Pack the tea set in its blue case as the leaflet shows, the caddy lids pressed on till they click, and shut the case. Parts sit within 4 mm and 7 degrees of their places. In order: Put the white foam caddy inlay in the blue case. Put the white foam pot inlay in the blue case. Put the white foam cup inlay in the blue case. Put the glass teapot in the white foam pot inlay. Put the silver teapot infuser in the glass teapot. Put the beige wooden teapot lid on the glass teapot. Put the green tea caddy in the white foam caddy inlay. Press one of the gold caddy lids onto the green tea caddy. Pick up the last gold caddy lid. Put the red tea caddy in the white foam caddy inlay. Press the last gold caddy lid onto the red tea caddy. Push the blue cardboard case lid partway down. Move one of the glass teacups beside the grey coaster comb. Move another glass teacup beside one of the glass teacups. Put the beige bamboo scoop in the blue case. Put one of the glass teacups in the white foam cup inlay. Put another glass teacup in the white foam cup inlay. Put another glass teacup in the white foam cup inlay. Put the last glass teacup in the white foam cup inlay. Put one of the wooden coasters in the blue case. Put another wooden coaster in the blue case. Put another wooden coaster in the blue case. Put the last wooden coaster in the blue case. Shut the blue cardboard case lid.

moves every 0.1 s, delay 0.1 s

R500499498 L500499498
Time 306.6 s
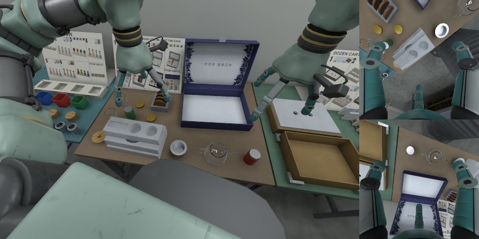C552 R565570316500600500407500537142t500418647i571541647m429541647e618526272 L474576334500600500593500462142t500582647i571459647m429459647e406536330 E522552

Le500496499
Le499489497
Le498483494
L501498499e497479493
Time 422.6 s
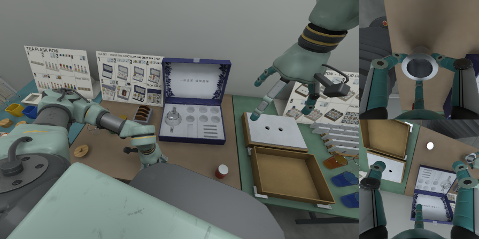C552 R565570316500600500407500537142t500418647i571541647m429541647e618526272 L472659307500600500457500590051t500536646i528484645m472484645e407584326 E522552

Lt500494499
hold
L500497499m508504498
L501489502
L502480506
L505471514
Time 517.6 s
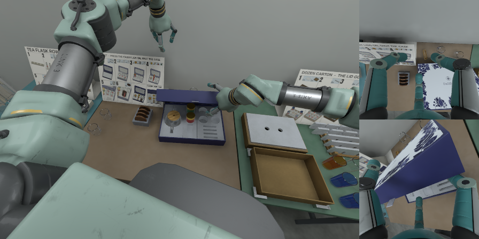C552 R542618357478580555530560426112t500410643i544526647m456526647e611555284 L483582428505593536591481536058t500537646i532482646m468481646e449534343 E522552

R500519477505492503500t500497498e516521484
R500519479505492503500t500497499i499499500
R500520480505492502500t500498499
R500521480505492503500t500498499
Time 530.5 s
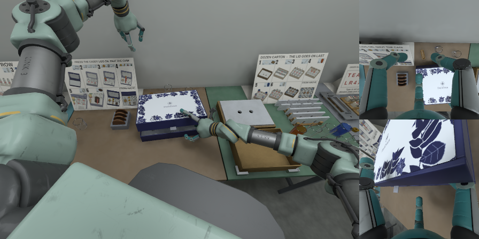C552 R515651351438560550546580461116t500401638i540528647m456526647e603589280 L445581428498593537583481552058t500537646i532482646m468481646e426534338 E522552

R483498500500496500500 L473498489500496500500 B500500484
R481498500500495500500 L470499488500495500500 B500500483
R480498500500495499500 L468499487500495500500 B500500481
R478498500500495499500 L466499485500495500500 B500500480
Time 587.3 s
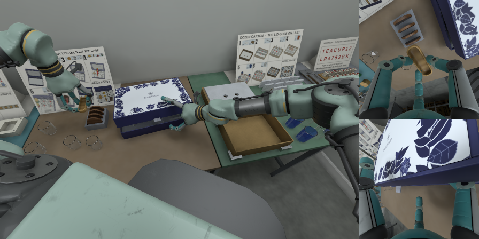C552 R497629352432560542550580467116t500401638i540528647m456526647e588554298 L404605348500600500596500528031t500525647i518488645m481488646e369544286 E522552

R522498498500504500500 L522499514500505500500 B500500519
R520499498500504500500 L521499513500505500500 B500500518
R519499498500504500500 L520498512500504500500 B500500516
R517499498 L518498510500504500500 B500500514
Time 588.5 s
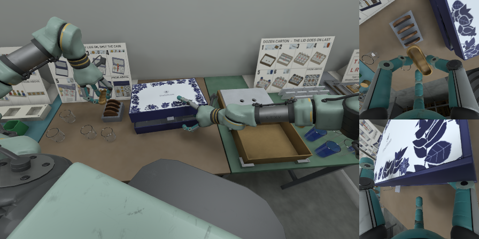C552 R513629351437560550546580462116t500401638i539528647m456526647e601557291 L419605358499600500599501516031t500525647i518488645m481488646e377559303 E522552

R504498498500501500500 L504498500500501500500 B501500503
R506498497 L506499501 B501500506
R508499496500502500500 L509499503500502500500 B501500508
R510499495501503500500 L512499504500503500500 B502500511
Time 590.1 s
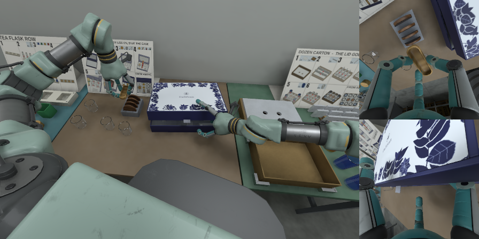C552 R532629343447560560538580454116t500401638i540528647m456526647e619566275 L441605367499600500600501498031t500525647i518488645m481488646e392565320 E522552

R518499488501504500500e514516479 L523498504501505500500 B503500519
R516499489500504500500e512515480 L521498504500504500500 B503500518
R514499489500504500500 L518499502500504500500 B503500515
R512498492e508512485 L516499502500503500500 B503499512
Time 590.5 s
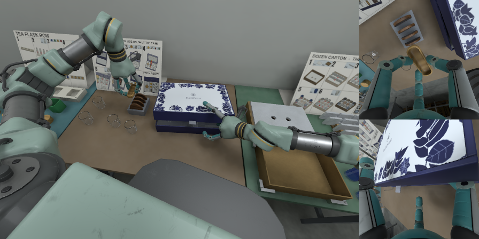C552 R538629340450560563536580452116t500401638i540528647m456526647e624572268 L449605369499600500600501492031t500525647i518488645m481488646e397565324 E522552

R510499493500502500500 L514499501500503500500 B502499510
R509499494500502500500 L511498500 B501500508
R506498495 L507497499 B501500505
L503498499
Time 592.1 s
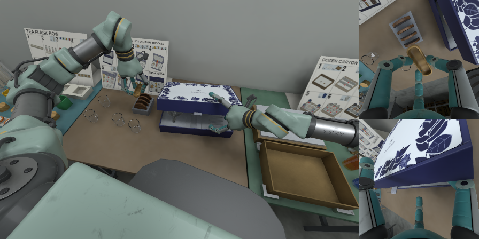C552 R543616342459568561537573443116t500401638i540528647m456526647e626563268 L454605370500600500599500489031t500525647i518488645m481488646e402566328 E522552

R503469517494508496500e485461519 Le502499502
R504470519494508496500
R504471521494509497500
R503471522494509497500
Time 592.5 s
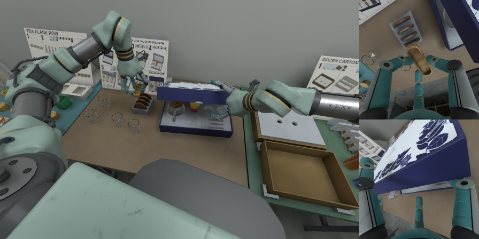C552 R544606348468574559535567435116t500401638i540528647m456526647e621549275 L454605370499600500599501489031t500525647i518488645m481488646e401565328 E522552

R504472523494510497500
R504474525493510497500
R504475526493511497500
R503477527493512497500
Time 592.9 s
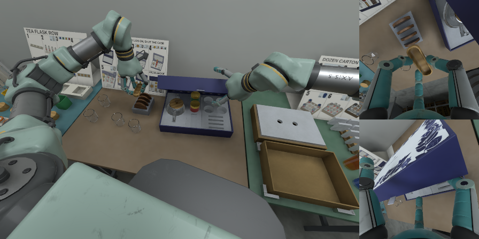C552 R545597356477579556529561426116t500401638i540528647m456526647e615540280 L454605370499600500599500489031t500525647i518488645m481488646e401565327 E522552

R503478528494513497500
R502480528494513498500
R502482527495513499500
R502484524495512499500
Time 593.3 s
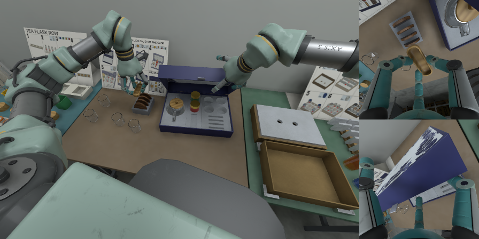C552 R547591366488584552519554418116t500401638i540528647m456526647e606533286 L454605369500600500599500489031t500525647i518488645m481488646e402565327 E522552

R502487519497510499500
R501490513498507499500
R501494507
R500497502499502500500
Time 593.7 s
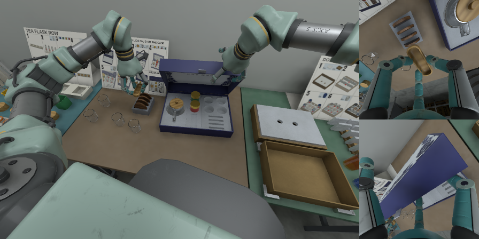C552 R547587373494586550510550414116t500401638i540528647m456526647e598529290 L455605369500600500599500489031t500525647i518488645m481488646e402565327 E522552

R501498500
hold
hold
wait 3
R502499498
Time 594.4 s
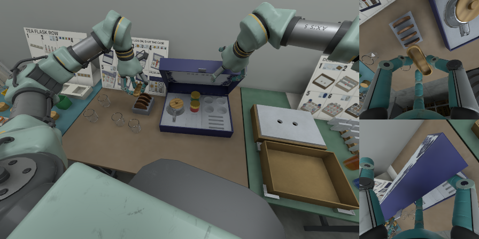C552 R547587373494587549509550414116t500401638i540528647m456526647e596529290 L455605369500600500599500489031t500525647i518488645m481488646e402565327 E522552

hold
hold
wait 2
Rt500509505
hold
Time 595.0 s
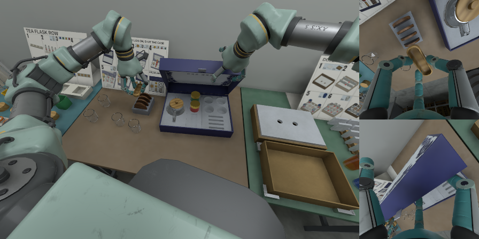C552 R548587373494587549509550414116t500402638i540528647m456526647e597529290 L455605369500600500599500489031t500525647i518488645m481488646e402565327 E522552

Rt500509505
Rt500507503
hold
Rt500504502
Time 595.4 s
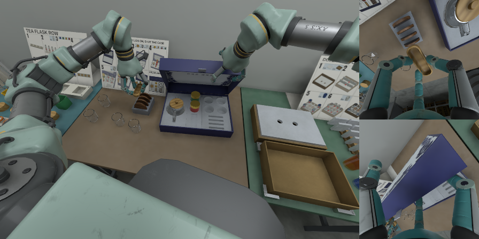C552 R548587373494587549509550414108t500413645i540528647m456526647e597529290 L455605369500600500599500489031t500525647i518488645m481488646e402565327 E522552

Rt500504501
Rt500504501
hold
Rt500504501
Rt500505501
Rt500505501
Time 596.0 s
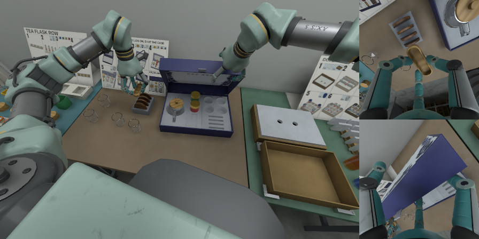C552 R548587373494587549509550414104t500420646i540528647m456526647e597529290 L455605369500600500599500489031t500525647i518488645m481488646e402565327 E522552

Rt500505501
Rt500505501
Rt500505501
Rt500504500
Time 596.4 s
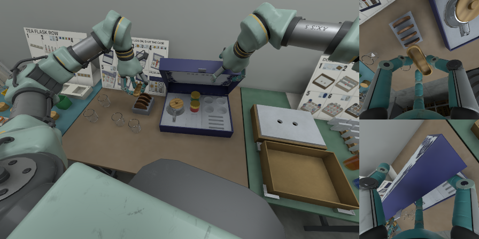C552 R548587373494587549509550414099t500426648i540528647m456526647e597529290 L455605369500600500599500489031t500525647i518488645m481488646e402565327 E522552

Rt500504500
Rt500504500
Rt500505500
R501498501500501500500t500511499i508500500m496502500
R501497505500503500500t500510499
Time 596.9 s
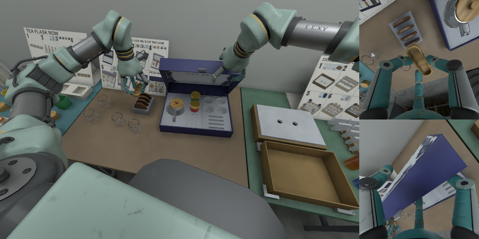C552 R548587373494587549509550414095t500433648i540528647m456526647e597529290 L455605369500600500599500489031t500525647i518488645m481488646e402565327 E522552

R501495510500505500500t500508499i507500500
R501493515500507500500t500503499i504500500
R501493519500508501500i503500500
R501494522501508501500
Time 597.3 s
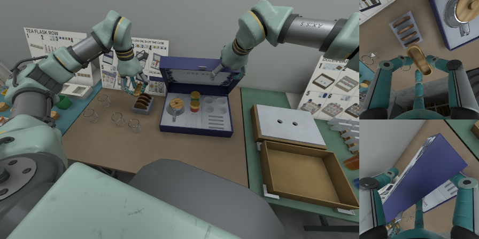C552 R548586377497587549505549413095t500444647i548528647m452528647e593529292 L455605369500600500599500489031t500525647i518488645m481488646e402565327 E522552

R502496523503506501500
R502498523505504500500
R502499523506503500500
R502500522507502500500
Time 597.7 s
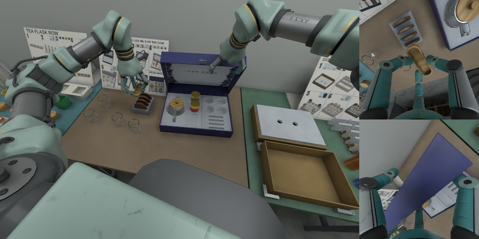C552 R548585385500586551497551414096t500444647i549528647m452528647e587530295 L455605369500600500599500489031t500525647i518488645m481488646e402565327 E522552

R503500523507502500500i499500500
R503502522508501500500
R503503522508501500500
R503504521508500500500
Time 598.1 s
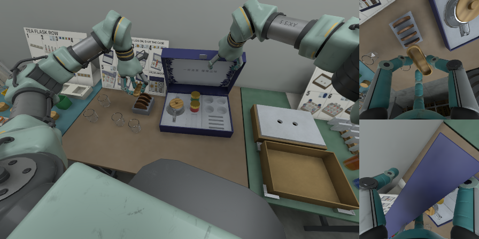C552 R549585393501582558495558418095t500444647i549528647m452528647e583534297 L455605369500600500599500489031t500525647i518488645m481488646e402565327 E522552

R503503522508500500500
R503504522508500500500
R503504522508500500500
R503505521508501499500
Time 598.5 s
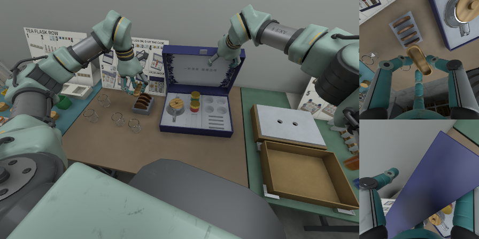C552 R550587402501576565495564424095t500444647i549528647m452528647e580539299 L455605369500600500599500489031t500525647i518488645m481488646e402565327 E522552

R503505521509501499500
R502506520509501500500
R502506519509501500500
R502506518508501500500
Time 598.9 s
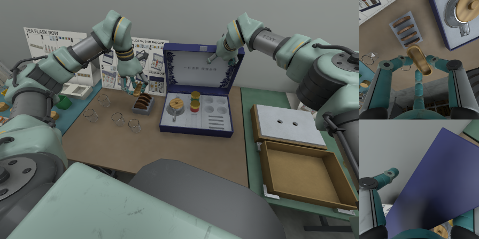C552 R551589410502570571495571430095t500444647i549528647m452528647e575544301 L455605369500600500599500489031t500525647i518488645m481488646e402565327 E522552

R502505515507501500500
R501503510505501500500
R501501506504500500500
hold
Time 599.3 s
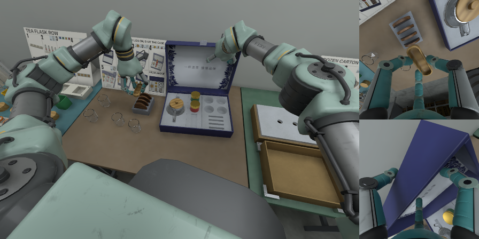C552 R551591416503564576494576436095t500444647i549528647m452528647e569549303 L455605369500600500599500489031t500525647i518488645m481488646e402565327 E522552

hold
hold
hold
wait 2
R500498494
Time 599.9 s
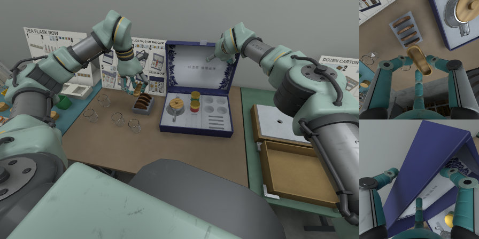C552 R551591418503563578495578437095t500444647i549528647m452528647e567550303 L455604369500600500599500489031t500525647i518488645m481488646e402565327 E522552

hold
hold
R501498495
hold
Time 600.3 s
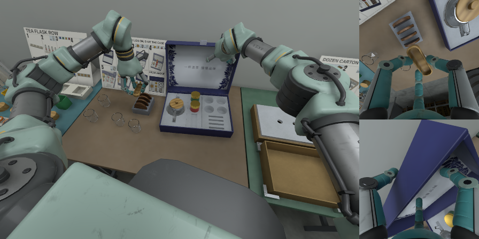C552 R551591417503563578495578437095t500444647i549528647m452528647e569550303 L455605369500600500599500489031t500525647i518488645m481488646e402565327 E522552

hold
hold
R501489492
R501479486
R501470476
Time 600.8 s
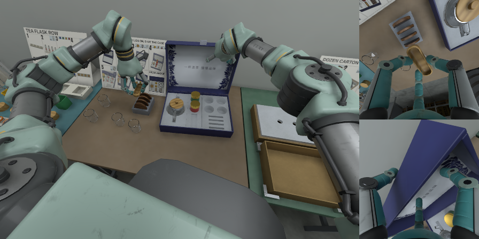C552 R551591417503563578495578437095t500444647i549528647m452528647e570549302 L455605369500600500599500489031t500525647i518488645m481488646e402565327 E522552

R500466467
R501466459
R503468455500501500500
R510476453
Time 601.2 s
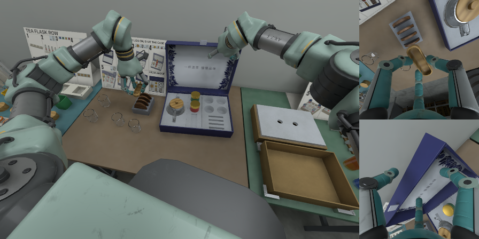C552 R551580408503562578495578438095t500444647i549528647m452528647e582539299 L455604369500600500599500489031t500525647i518488645m481488646e402565327 E522552

R518484452499502500500
R524490452499503500500
R526493453e538484474
R527495453500503500500
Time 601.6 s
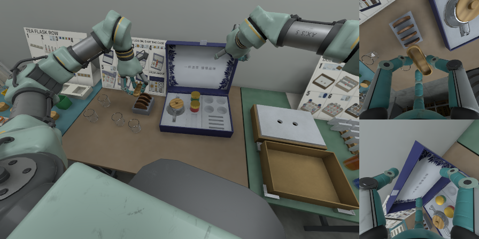C552 R556574393505562578494578438095t500444647i549528647m452528647e596530291 L455605369500600500599500489031t500525647i518488645m481488646e402565327 E522552

R526495453500503500500
R526496452499503500500
R526496452499503500500
R527496452499503501500
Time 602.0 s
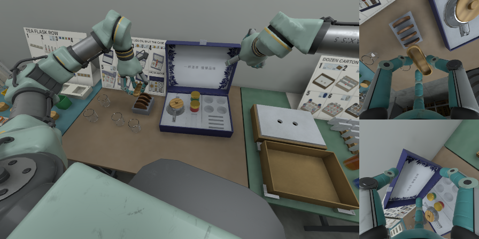C552 R564572378507562578492578438095t500444647i549528647m452528647e608525281 L454604369500600500599500489031t500525647i518488645m481488646e401565327 E522552

R527494453500503500500e529491468
R527494453500503500500
R526493454500503500500
R526495453499503500500
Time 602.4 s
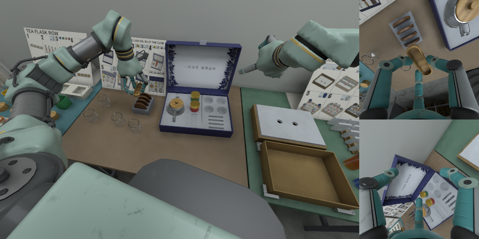C552 R573571362510562578489578439095t500444647i549528647m452528647e619522270 L454605369500600500599500489031t500525647i518488645m481488646e401565327 E522552

R526495454499503500500
R527495453499503500500
R527495453500503500500e523498458
R527495453500503500500
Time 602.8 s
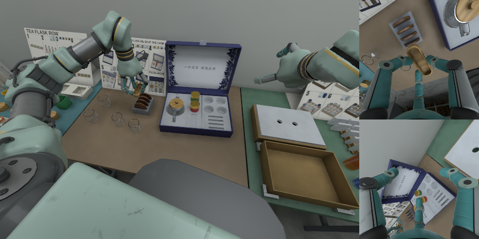C552 R582570347513563577487578439095t500444647i549528647m452528647e628521257 L454605370500600500599500489031t500525647i518488645m481488646e401565328 E522552

R527495453500503500500
R525495456
R522496461499502500500
R518497469499502500500
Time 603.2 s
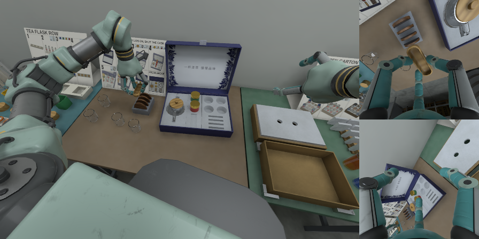C552 R591568332515562577485578439095t500444647i549528647m452528647e635521241 L454604370500600500599500489031t500525647i518488645m481488646e401565328 E522552

R513498477
R507498487500501500500
hold
hold
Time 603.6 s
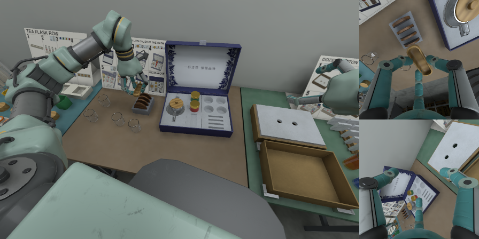C552 R596568323516563576484578439095t500444647i549528647m452528647e639523232 L454604370499600500599501489031t500525647i518488645m481488646e401565328 E522552

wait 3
R500499499
R500499500
hold
R500499500
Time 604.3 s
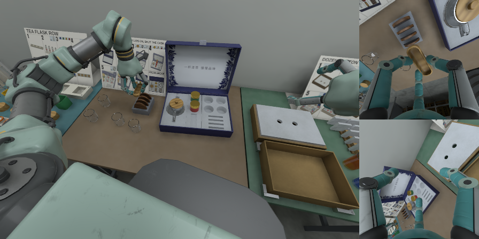C552 R596568323516563576484578439095t500444647i549528647m452528647e639523232 L454604370499600500599500489031t500525647i518488645m481488646e401565328 E522552

hold
hold
L509500495
L519501491
L532503485e515499510
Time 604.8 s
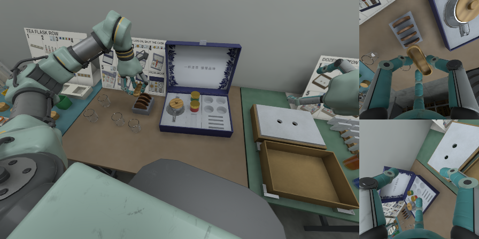C552 R596568323516563576484578439095t500444647i549528647m452528647e639523232 L455605370500600500599500489031t500525647i518488645m481488646e402565328 E522552

L540503482501500500500e519496513
L544503480e522494514
L546504479501500499500e525496515
L546503479
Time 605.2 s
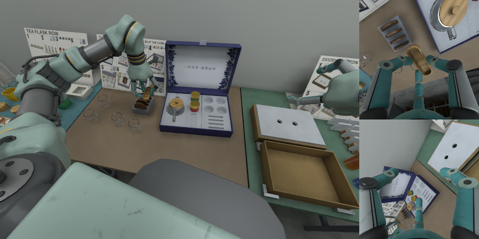C552 R596568323516563576484578439095t500444647i549528647m452528647e639523232 L467606365499600501599501489031t500525647i518488645m481488646e407564332 E522552

L546504480
L546504480501500499500
L546504480e536502515
L546505480
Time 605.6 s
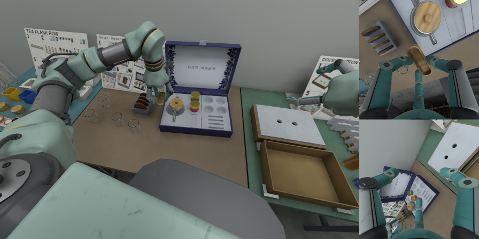C552 R596568323516563576484578439095t500444647i549528647m452528647e639524232 L482608358500600501599500489031t500525647i518488645m481488646e417565337 E522552

L546505482
L545509485
L544514489
L542521495e540509507
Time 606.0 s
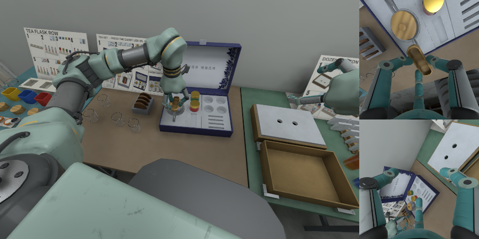C552 R596568323516563576484578439095t500444647i549528647m452528647e638523232 L498610352500600502599500489031t500525647i518488645m481488646e430565341 E522552

L541525500501500499500
L536530503
L531534503
L520537503e521518497
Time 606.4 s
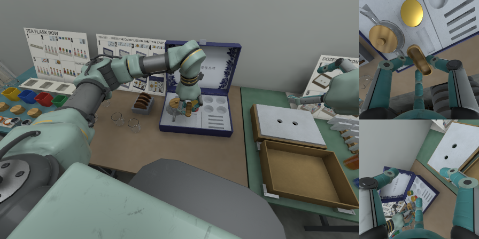C552 R596568323516563576484578439095t500444647i549528647m452528647e638523232 L512618352500600502599500489031t500525647i518488645m481488646e442569343 E522552

L511536503
L504529502
L501522501
L499513500
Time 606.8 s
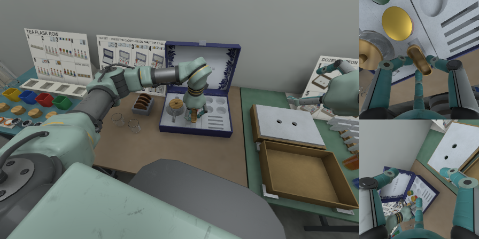C552 R596569323516563576484578439095t500444647i549528647m452528647e638524232 L517631353501600502599500489031t500525647i518488645m480488646e447576342 E522552

hold
hold
hold
hold
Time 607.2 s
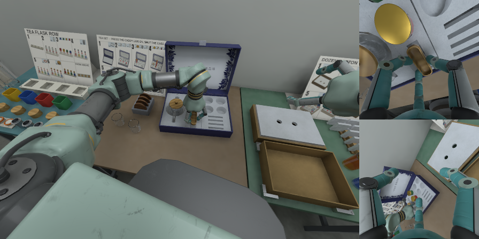C552 R596569323516563576484578439095t500444647i549528647m452528647e638524232 L518635353501600503599499489031t500525647i518488645m480488646e447578341 E522552

hold
hold
L498499500
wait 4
L500500499500499500500
L500501499
